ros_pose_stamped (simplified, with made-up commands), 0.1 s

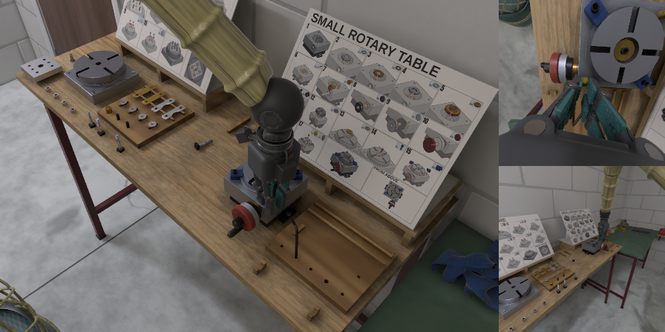R 650 -601 967, 0 0 -100, 95 -31 -1, 11. Base. Camera 181 -946 1650, 53 45 -71, 65 -76 0
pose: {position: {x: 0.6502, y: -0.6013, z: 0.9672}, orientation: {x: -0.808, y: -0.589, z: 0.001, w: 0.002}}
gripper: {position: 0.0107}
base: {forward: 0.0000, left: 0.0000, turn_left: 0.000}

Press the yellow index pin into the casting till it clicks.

pose: {position: {x: 0.6505, y: -0.6018, z: 0.9656}, orientation: {x: -0.808, y: -0.589, z: 0.002, w: 0.002}}
gripper: {position: 0.0000}
base: {forward: 0.0000, left: 0.0001, turn_left: 0.000}
